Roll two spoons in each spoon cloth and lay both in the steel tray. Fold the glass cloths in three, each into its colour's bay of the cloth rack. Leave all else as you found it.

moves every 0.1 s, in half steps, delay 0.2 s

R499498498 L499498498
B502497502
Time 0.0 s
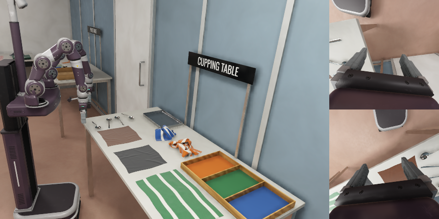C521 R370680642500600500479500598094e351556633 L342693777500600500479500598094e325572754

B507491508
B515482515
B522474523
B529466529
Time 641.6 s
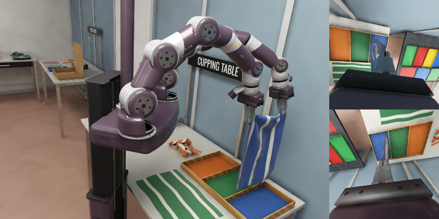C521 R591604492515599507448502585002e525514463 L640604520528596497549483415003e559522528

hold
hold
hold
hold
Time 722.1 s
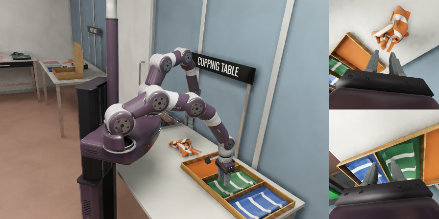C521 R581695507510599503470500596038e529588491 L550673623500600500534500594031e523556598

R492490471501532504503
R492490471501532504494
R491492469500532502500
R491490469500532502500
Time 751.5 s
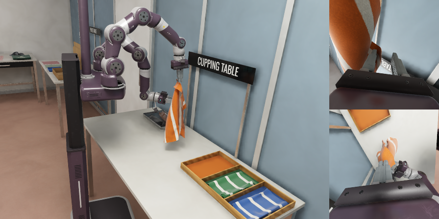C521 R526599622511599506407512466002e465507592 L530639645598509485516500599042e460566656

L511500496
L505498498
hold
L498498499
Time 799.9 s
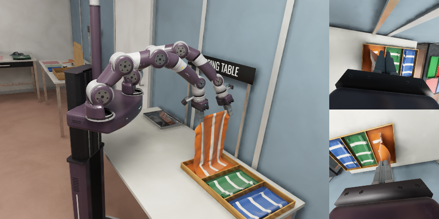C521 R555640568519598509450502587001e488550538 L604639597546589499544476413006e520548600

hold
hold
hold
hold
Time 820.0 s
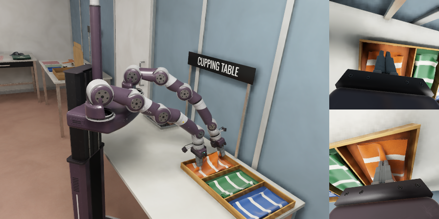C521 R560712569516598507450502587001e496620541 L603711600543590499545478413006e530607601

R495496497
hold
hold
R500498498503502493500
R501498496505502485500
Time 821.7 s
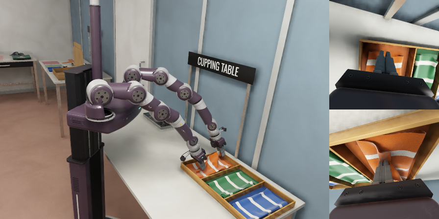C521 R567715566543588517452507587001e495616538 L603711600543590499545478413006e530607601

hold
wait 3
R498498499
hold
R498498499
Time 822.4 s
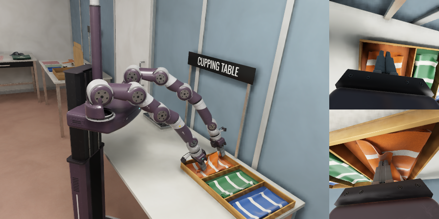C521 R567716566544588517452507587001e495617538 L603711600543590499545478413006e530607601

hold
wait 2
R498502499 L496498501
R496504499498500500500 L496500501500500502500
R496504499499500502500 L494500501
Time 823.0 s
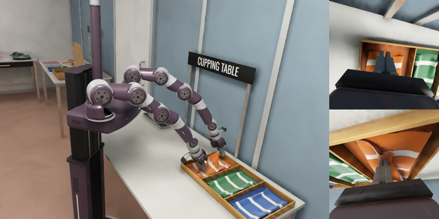C521 R568716566544588517452507587001e495618537 L603711600543590499545478413006e530607601

R494504499 L494498501
R490502502500500502500 L495498503
R485500506499500504500
R485498506499500506500 L494502501
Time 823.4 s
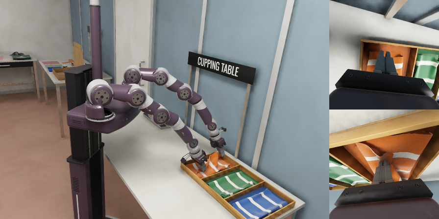C521 R567717566542589517452506587001e494619538 L602711600542591500545479413006e530608601

R482498504497500507500 L496504501
R482498504497500505500 L496504501
R482498504499500504500 L496502501
R482498504499500506500 L496502501
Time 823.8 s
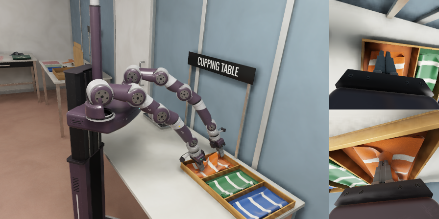C521 R564718568538591515451506587001e494618539 L601713601542591500545479413006e530609602

R482496504499500506500 L497502503
R482496504499500504500 L496504501
R481498507499500504500 L498504500
R481500507499500504500 L498502500
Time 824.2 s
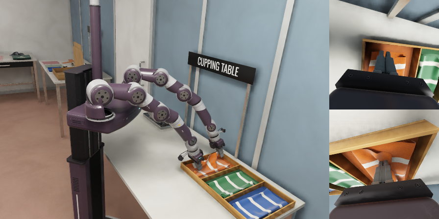C521 R561718569535593515451504587001e494616540 L601714602542591500545479413006e530611602

R482498504499500504500 L496502499
R482496504499500506500 L498500500
R481498507 L496504499
R481498507499500504500 L496502501
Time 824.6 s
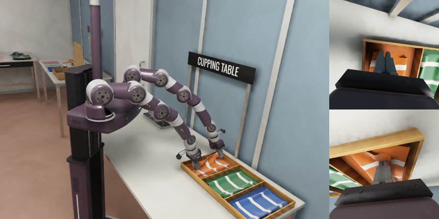C521 R557718571531594514451503587001e494614542 L601715602542591500545479413006e529612602

R482498504499500504500 L496502501
R486498503
R490500500 L500500498
R492500500 L500498498
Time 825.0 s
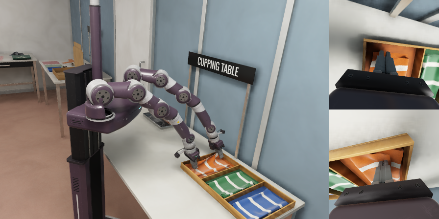C521 R554718572528595514451502587001e494613543 L601717602542591500545479413006e529613602

hold
hold
hold
hold
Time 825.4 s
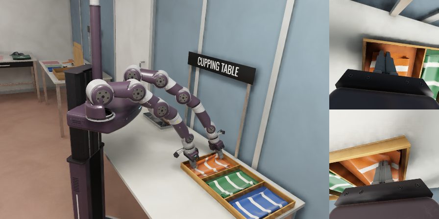C521 R553718572528595514451502587001e493613543 L601717602542591500545479413005e529614602

hold
hold
hold
hold
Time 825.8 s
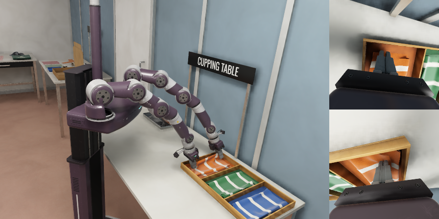C521 R553718572528595514451502587001e493613543 L601717602542591500545479413006e529614602

hold
hold
hold
hold
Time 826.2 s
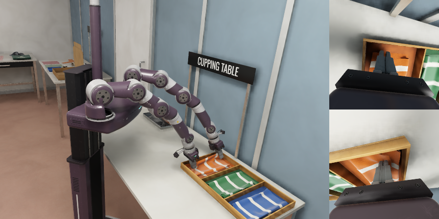C521 R553718572528595514451502587001e493613543 L601717602542591500545479413006e529614602

R498496499500500500514 L498496499500498500515
R498494499 L498494499502498500510
L496494499
R498494499500500500507 L496494499500500500518
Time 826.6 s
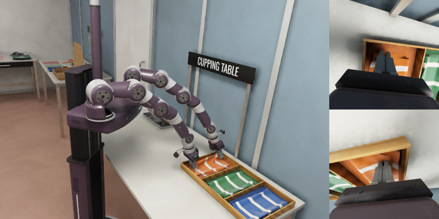C521 R553718572528595514451502587015e494612543 L601717602542591500546479414006e529613602

R498494500
R498494500500500500507 L496496499500500500517
R498494499 L496494499
R498494499 L496494501
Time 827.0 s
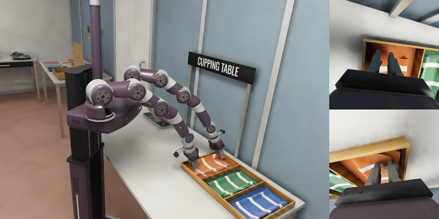C521 R553717572528595513451502587029e494612543 L601716602542591500546479413032e529613602

R496494499 L495492505
R496492499 L492490508
R496488501 L490488511
R499482502 L490484511
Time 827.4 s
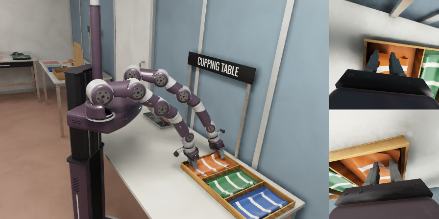C521 R553716572528595513451502587029e494611544 L601715603542591500546479414032e529611603

R496476501 L491476504
R496468499 L496466499
R495454497 L495454495
R495442495 L493444496
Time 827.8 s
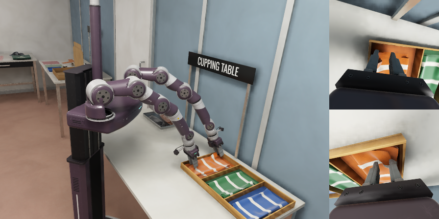C521 R553711573528595514451502587029e494605544 L599710605542591500546479414032e530604603

R494440493 L493438496
R492446494 L493442496
R493458496 L495456497
R495470497 L495472497
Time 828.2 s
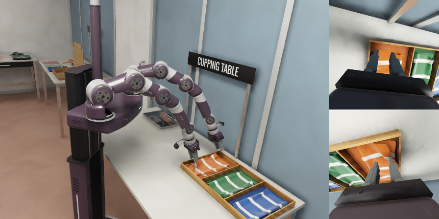C521 R552701572528595514451502587029e495592544 L598699604542591500546479414032e531590603

R498484499 L495486497
hold
hold
hold
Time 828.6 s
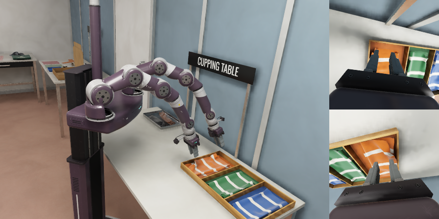C521 R552696572528595513451502587029e494588544 L598695604542591500546479414032e531587603

R492492492498500500503 L490490500500498502505
R488484484499500502508 L482484502499496502500
R486474475497500505500 L472476503497494505500
R482470465496500507507 L464472504498492509506
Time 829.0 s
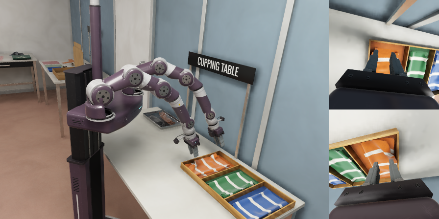C521 R551695571528595513451503587037e494586543 L597693604541591501547479414037e530584603

R478464458494500510500 L458466504498490511500
R472460451493500512506 L449462504496488511505
R473458445495500512500 L448458506495488514500
R472462443494502510505 L447456508495486514505
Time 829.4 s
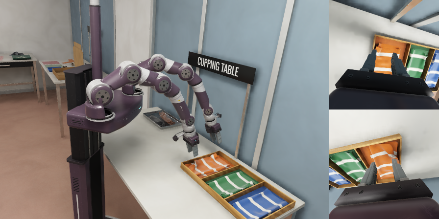C521 R547688563522597509451503587050e494576539 L589687605536593501554481418048e528574604

R472470441494502510500 L443462511497484513500
R471478437494500508504 L439470512497484513505
R472482435496500507500 L438474515497482513500
R477482436496500507504 L436478515496480511504
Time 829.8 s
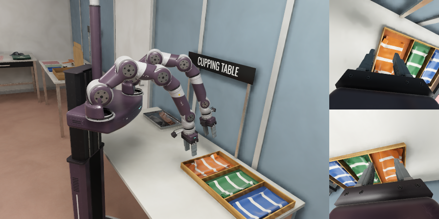C521 R542680550515599505451503587059e493567533 L577679607527596501564483425058e524563605

R476482434495500505500 L436480515496480511500
R474480434497500505504 L436482517497480513505
R474480434497500507500 L436482515497480513500
R474480432496500507504 L437480513496480511504
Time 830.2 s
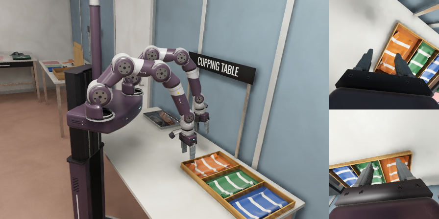C521 R536676534511599503451503587067e492561525 L562674611518598502577487437067e520555607

R473480430496500507500 L436482515496478511500
R474482432497500507503 L434482516496480511504
R476484440499500506500e487486464 L439480512498482511500
R477484448497500505503e487490470 L443482511498482511500
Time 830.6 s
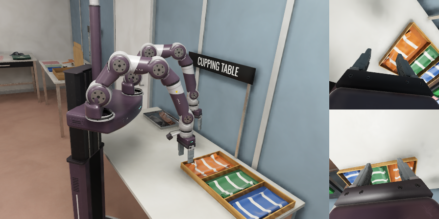C521 R531673521506600501450502587074e490556516 L550671614511599501585491449075e515549610

R481486453497500505500 L449484510498484511500
R482488459499500504500 L459486508500488508504
R486492468499500504500 L466490506499490506500
R490494474 L472490504499492504500
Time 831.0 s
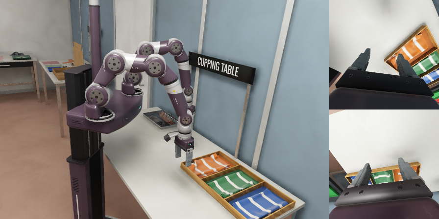C521 R527670510503600500450501587077e488553510 L538667616503600501592497460079e511544612

R491494479 L479492505499494504500
R492494485500502502505 L484494504
L490496502500498502500
L496498499500498502504
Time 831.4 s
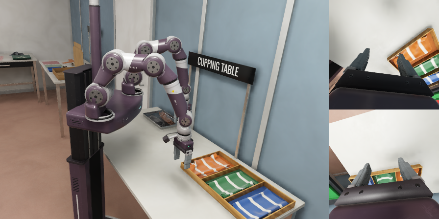C521 R525668505501600500450500587079e487552507 L533665617500600500594500465079e509542613

L498500499
L498500499500500500497
hold
R498498499500500500503
